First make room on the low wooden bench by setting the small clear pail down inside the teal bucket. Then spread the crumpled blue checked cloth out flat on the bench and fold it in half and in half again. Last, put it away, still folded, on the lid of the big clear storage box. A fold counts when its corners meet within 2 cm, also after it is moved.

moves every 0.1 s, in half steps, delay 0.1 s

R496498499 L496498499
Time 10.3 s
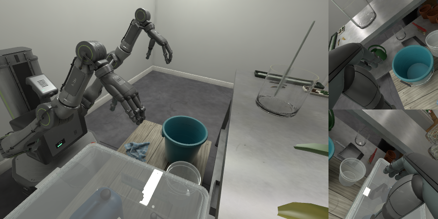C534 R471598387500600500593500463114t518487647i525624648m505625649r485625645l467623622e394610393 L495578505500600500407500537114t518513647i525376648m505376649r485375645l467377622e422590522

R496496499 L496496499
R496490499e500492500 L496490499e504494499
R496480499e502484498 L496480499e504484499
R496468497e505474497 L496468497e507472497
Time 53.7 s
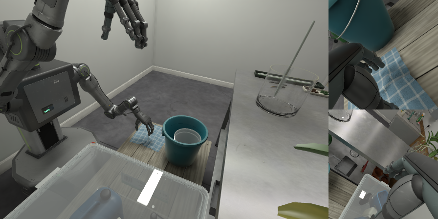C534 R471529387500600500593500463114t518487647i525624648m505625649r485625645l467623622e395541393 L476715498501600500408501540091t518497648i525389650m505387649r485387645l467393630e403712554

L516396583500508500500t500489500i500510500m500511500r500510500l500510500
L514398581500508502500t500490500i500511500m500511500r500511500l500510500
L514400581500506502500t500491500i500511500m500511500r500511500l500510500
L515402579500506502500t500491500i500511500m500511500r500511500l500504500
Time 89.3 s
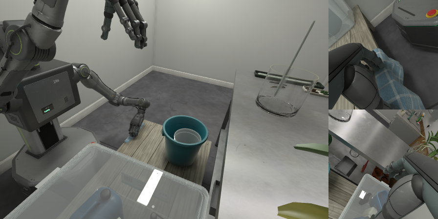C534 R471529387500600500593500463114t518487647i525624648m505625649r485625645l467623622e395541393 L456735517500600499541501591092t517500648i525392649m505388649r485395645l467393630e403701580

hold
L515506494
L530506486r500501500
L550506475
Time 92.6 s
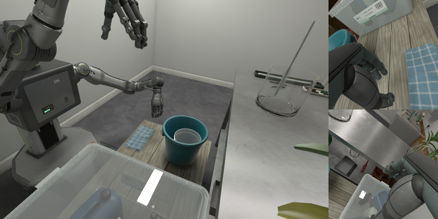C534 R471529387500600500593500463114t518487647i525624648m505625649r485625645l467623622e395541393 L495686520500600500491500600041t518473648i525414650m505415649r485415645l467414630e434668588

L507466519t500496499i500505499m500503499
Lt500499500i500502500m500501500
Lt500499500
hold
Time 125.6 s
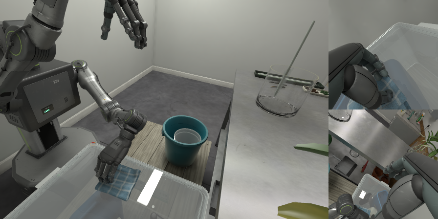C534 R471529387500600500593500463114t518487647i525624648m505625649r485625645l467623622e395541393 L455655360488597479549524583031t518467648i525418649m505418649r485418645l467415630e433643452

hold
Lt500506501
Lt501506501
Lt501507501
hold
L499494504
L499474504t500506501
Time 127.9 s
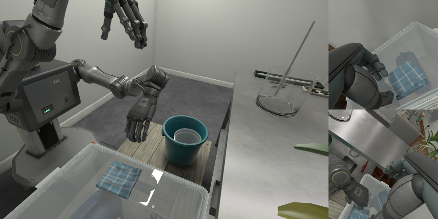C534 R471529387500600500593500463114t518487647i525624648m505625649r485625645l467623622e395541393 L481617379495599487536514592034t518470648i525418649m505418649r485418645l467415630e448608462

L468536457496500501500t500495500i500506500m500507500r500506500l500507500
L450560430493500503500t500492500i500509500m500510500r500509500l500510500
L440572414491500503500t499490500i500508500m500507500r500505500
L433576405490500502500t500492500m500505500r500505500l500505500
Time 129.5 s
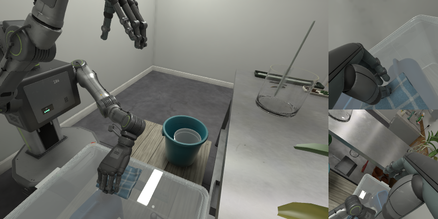C534 R471529387500600500593500463114t518487647i525624648m505625649r485625645l467623622e395541393 L459655346491597476536526590009t518458648i525431649m505431649r485430645l467428630e432632447

L501504510
L502500512
L502498514
L502498514
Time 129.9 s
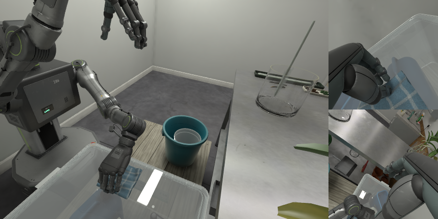C534 R471529387500600500593500463114t518487647i525624648m505625649r485625645l467623622e395541393 L459655347491597476536526590009t518458648i525431649m505431649r485430645l467428630e432634448

L502498512
hold
hold
hold
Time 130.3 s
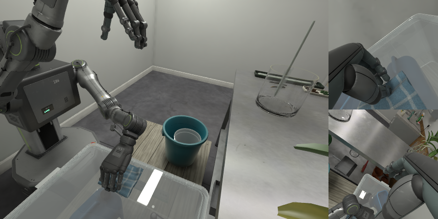C534 R471529387500600500593500463114t518487647i525624648m505625649r485625645l467623622e395541393 L460655348491597476536526590009t518458648i525431649m505431649r485430645l467428630e432635449

hold
hold
Lt499500500
L499498504
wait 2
L497486504
L499474506t500501501
L502452510
L508434517t501500500
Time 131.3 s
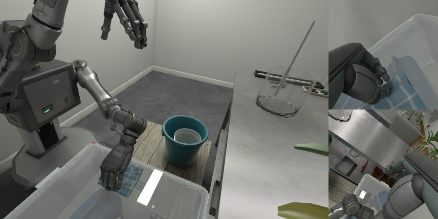C534 R471529387500600500593500463114t518487647i525624648m505625649r485625645l467623622e395541393 L460654349491597476536526590009t517458648i525431649m505431649r485430645l467428630e433634449

L518420529
L528412543502500500500
L539412562506500499500
L547414576509500497500
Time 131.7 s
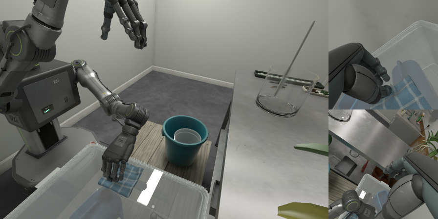C534 R471529387500600500593500463114t518487647i525624648m505625649r485625645l467623622e395541393 L464641354491597477536525590009t518458648i525431649m505431649r485430645l467428630e438626451

L554416587511500496500
L557418589511500496500
L555420589511500496500
L552424585510500498500
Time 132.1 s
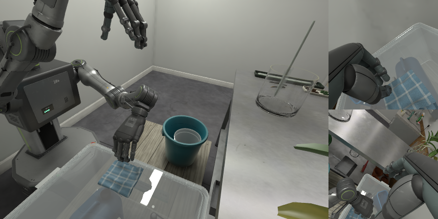C534 R471529387500600500593500463114t518487647i525624648m505625649r485625645l467623622e395541393 L473628367493598482536519591009t518458648i525431649m505431649r485430645l467428630e444617458

L542438571509500497500
L531452553
L517472533504500499500
hold
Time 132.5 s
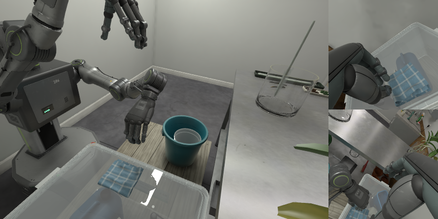C534 R471529387500600500593500463114t518487647i525624648m505625649r485625645l467623622e395541393 L479619377494599486536515592009t518458648i525431649m505431649r485430645l467428630e448610462

hold
hold
hold
L481520491498502500500
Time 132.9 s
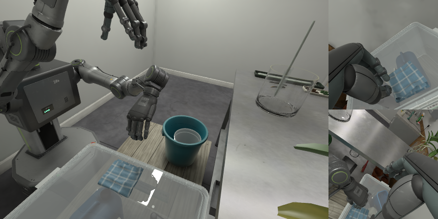C534 R471529387500600500593500463114t518487647i525624648m505625649r485625645l467623622e395541393 L481617379495599487536514592009t518458648i525431649m505431649r485430645l467428630e448608462

L464542483496506501500
L444570469493510503500
L433584464491512505500
L425592459491512505500
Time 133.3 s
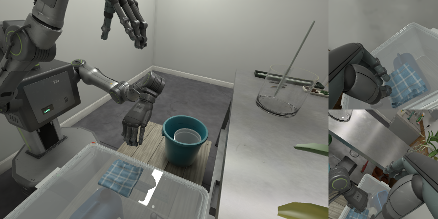C534 R471529387500600500593500463114t518487647i525624648m505625649r485625645l467623622e395541393 L474626375493599484540517590009t518458648i525431649m505431649r485430645l467428630e446620460

L423596458489512504500
L429596461491512505500
L438594467491510505500
L459588478
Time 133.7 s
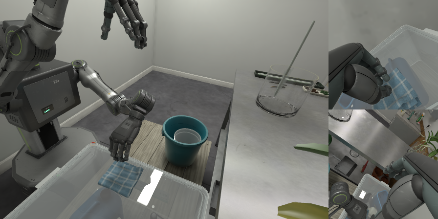C534 R471529387500600500593500463114t518487647i525624648m505625649r485625645l467623622e394541393 L462642368490597480545523586009t518458648i525431649m505431649r485430645l467428630e440637457

L475580488
L488566496
L494550501
L498534502
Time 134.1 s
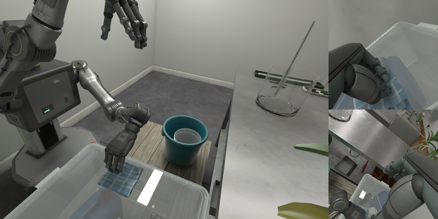C534 R471529387500600500593500463114t518487647i525624648m505625649r485625645l467623622e395541393 L459653366488597479546524585009t518458648i525431649m505431649r485430645l467428630e437645456

L498520502
L498510502
hold
Lt500503501
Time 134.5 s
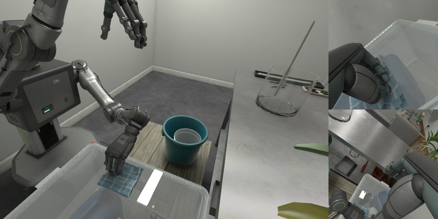C534 R471529387500600500593500463114t518487647i525624648m505625649r485625645l467623622e395541393 L459656366489597479546524585006t518455647i525431649m505431649r485430645l467428630e436648457

hold
Lt500505501
hold
Lt500506502
L500506502
L499508504t500506502
L501508504t500507502
L501508506
Lt500508502
L501508506t500509502
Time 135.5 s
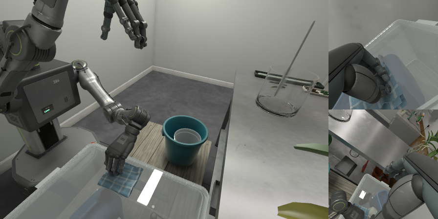C534 R471529387500600500593500463114t518487647i525624648m505625649r485625645l467623622e395541393 L459656367489597479546524585006t518455647i525431649m505431649r485430645l467428630e436648457

L501508506t500510502
L503508507t500511502
L503506509
Lt500512503
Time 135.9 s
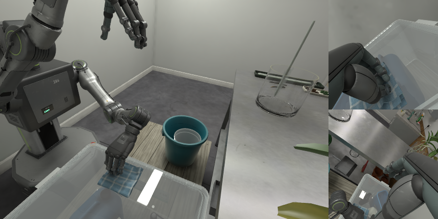C534 R471529387500600500593500463114t518487647i525624648m505625649r485625645l467623622e395541393 L459656367489597479546524585006t518455647i525431649m505431649r485430645l467428630e436648457

hold
L501508506t500512503
L503508507
Lt500512502
L503508507
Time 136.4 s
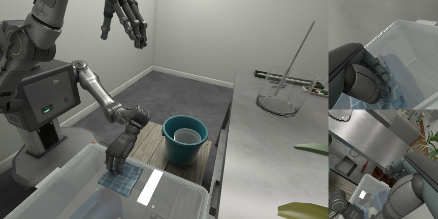C534 R471529387500600500593500463114t518487647i525624648m505625649r485625645l467623622e395541393 L459656368489597479546524585007t518456648i525431649m505431649r485430645l467428630e436648457

Lt500513502
hold
hold
L502506502t500512503
L504504503500502502500
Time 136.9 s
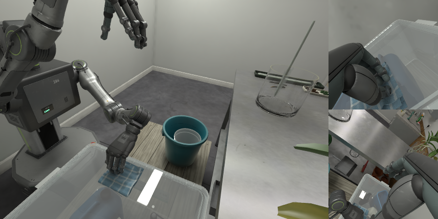C534 R471529387500600500593500463114t518487647i525624648m505625649r485625645l467623622e395541393 L460656368489597479546524585009t518458647i525431649m505431649r485430645l467428630e436649457

L503498507
L500494512
L499494520t500509502
L498498528t500506501
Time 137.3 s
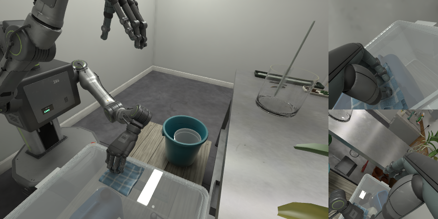C534 R471529387500600500593500463114t518487647i525624648m505625649r485625645l467623622e395541393 L460655369488597479547525585014t517463649i525431649m505431649r485430645l467428630e437648458

L498506528t501503501
L499514522t501501500
Lt501500500
L499514508t501500500
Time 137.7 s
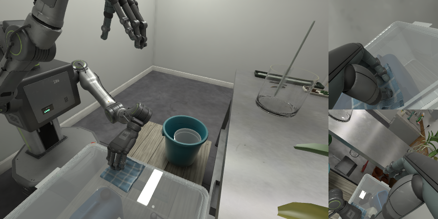C534 R471529387500600500593500463114t518487647i525624648m505625649r485625645l467623622e395541393 L460655372488597478547525585014t517463649i525431649m505431649r485430645l467428630e437651460

Lt502501500
hold
Lt503502501
Lt503503501
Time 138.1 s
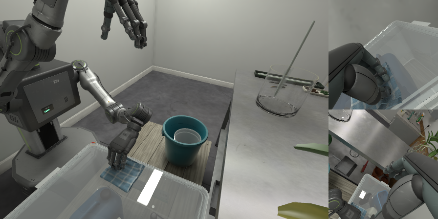C534 R471529387500600500593500463114t518487647i525624648m505625649r485625645l467623622e395541393 L460656373488597479547524585009t517458648i525431649m505431649r485430645l467428630e437652460

hold
Lt503504501
hold
L499508504
hold
L501508508t503505502
L501506508t503506502
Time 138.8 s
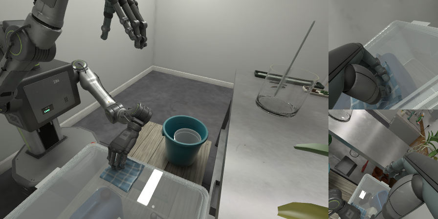C534 R471529387500600500593500463114t518487647i525624648m505625649r485625645l467623622e395541393 L460656373488597478547525585007t518456647i525431649m505431649r485430645l467428630e437652460

hold
Lt502508502
Lt502509502
hold
Lt501510502
hold
Lt501510502
L501506506
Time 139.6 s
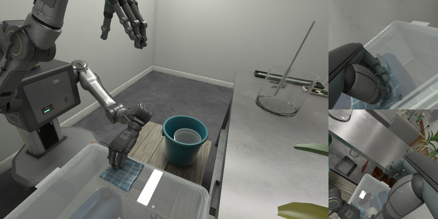C534 R471529387500600500593500463114t518487647i525624648m505625649r485625645l467623622e395541393 L460656374488597478547525585007t519456647i525431649m505431649r485430645l467428630e437652461

L503506509t500510503
L502506510t500510503
L502506510t500511503
Lt499511502
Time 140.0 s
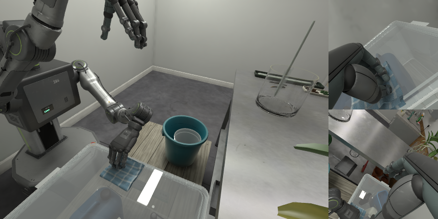C534 R471529387500600500593500463114t518487647i525624648m505625649r485625645l467623622e395541393 L460656374488597478547525585007t519456648i525431649m505431649r485430645l467428630e438652461

Lt499511502
L501508504
Lt499511502
hold
Lt499512502
hold
Lt498512502
L500508502
L497508493502502500500
L494508485502504500500
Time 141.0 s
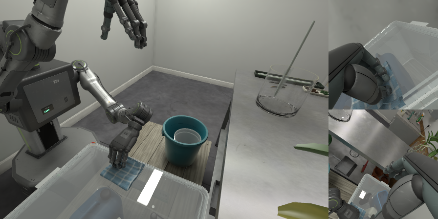C534 R471529387500600500593500463114t518487647i525624648m505625649r485625645l467623622e395541393 L460656375488597478547525585009t518458648i525431649m505431649r485430645l467428630e438652461

L492508473500506500500
L487508466500508500500
L486510459500510500500t498506501
L484510459500510502500t498504501
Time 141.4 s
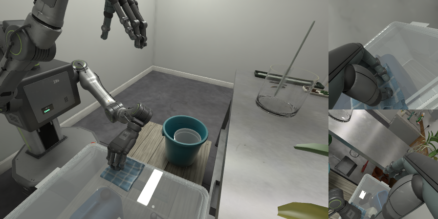C534 R471529387500600500593500463114t518487647i525624648m505625649r485625645l467623622e395541393 L459655371488597480550524583015t518464649i525431649m505431649r485430645l467428630e437647458

L485510465498508502500t498502501
L488510474498506502500t499500501
L492510485t499500501
Lt500499500
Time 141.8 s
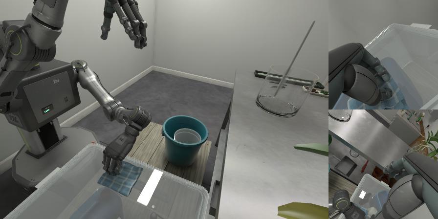C534 R471529387500600500593500463114t518487647i525624648m505625649r485625645l467623622e395541393 L457655366487597480554524581014t517463649i525431649m505431649r485430645l467428630e436643455

hold
Lt501500500
Lt501501500
hold
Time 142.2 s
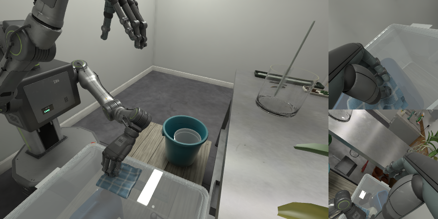C534 R471529387500600500593500463114t518487647i525624648m505625649r485625645l467623622e395541393 L457656365486597480554524580009t517458648i525431649m505431649r485430645l467428630e436643454

L498496502t501501500r500501500
L498474502
L503444507
L512410514500498500500t501500500
L526388526502494498500t500499500
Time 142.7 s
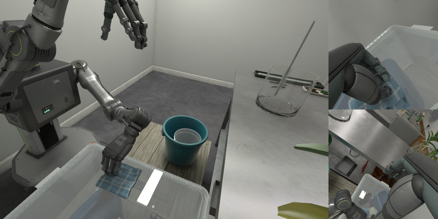C534 R471529387500600500593500463114t518487647i525624648m505625649r485625645l467623622e394541393 L457651365486597480554524581010t518459648i525431649m505431649r485431645l467428630e438638455

L544382541504488499500
L563386554507484497500t500499500
L575392566507478495500t500499500
L580398571509476495500
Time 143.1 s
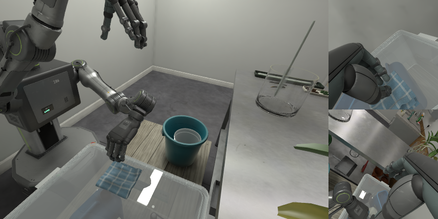C534 R471529387500600500593500463114t518487647i525624648m505625649r485625645l467623622e395541393 L465633371488598482549521585009t518458648i525431649m505431649r485431645l467428630e444625459

L582400573509474495500
L575410566509478495500
L559428553507482495500
L539450536505488497500
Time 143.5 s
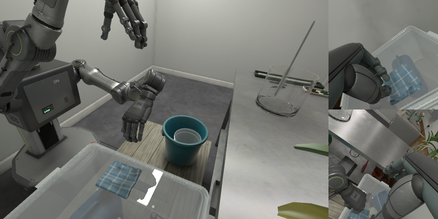C534 R471529387500600500593500463114t518487647i525624648m505625649r485625645l467623622e395541393 L479618382493599485538516591008t518457648i525431649m505431649r485431645l467428630e450612465

hold
hold
hold
hold
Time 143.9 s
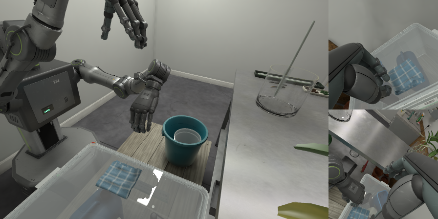C534 R471529387500600500593500463114t518487647i525624648m505625649r485625645l467623622e395541393 L483613386494599487534515593008t518457648i525431649m505431649r485431645l467428630e451609466

Lt500501500i500499500m500499500r500499500l500499500
Lt500505500i500495500m500496500r500495500l500495500
Lt500508500i500492500m500492500r500492500l500492500
L498498502t500511500i500490500m500490500r500490500l500490500
Lt500511500i500489500m500489500r500489500l500489500
Lt500512500i500489500m500489500r500489500l500489500
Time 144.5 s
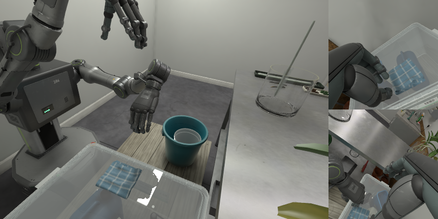C534 R471529387500600500593500463114t518487647i525624648m505625649r485625645l467623622e395541393 L483613386495599487534514593026t518466648i525422649m505422649r485422645l467419630e451609466

Lt500510500i500490500m500490500r500490500l500490500
hold
hold
hold
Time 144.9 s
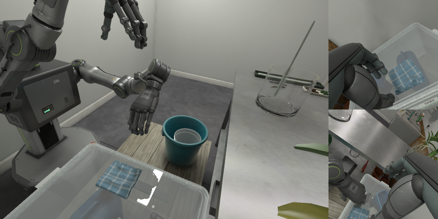C534 R471529387500600500593500463114t518487647i525624648m505625649r485625645l467623622e395541393 L483613386495599487534514593049t518477648i525411649m505411649r485410645l467408630e451609466

hold
hold
hold
hold
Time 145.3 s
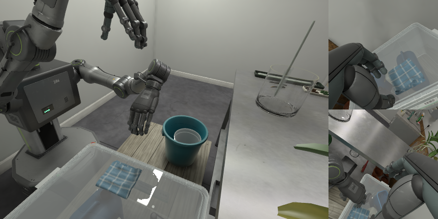C534 R471529387500600500593500463114t518487647i525624648m505625649r485625645l467623622e395541393 L483613386495599487534514593050t518478648i525411649m505410649r485410645l467407630e451609466

hold
hold
hold
hold
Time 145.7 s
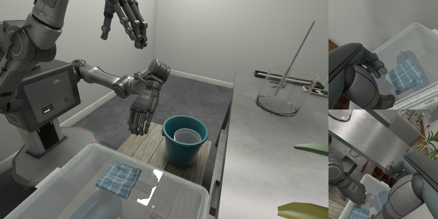C534 R471529387500600500593500463114t518487647i525624648m505625649r485625645l467623622e395541393 L483613386495599487534514593050t518478648i525411649m505410649r485410645l467407630e451609466

done
